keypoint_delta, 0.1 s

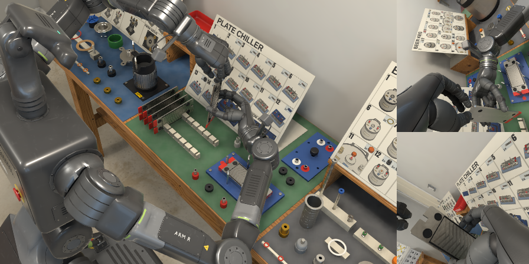R 52 881 903, -89 -5 45, 45 8 89, 55, tips 15 11 124, 24 81 125, 7 81 125, -9 40 58, -21 41 52. L 44 771 890, 14 95 28, -90 0 43, 3, tips 15 -37 124, 24 -55 125, 6 -55 125, -10 -43 56, -22 -42 51. Base. Camera 1103, 0 75 67, 100 0 0

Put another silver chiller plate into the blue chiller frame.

R504497492507517516495516488t501512499i500496500m500493499r500501499l500501499 L499482501492500503507500496t500505500i500494500m500494500r500501502l500501501 B500500500
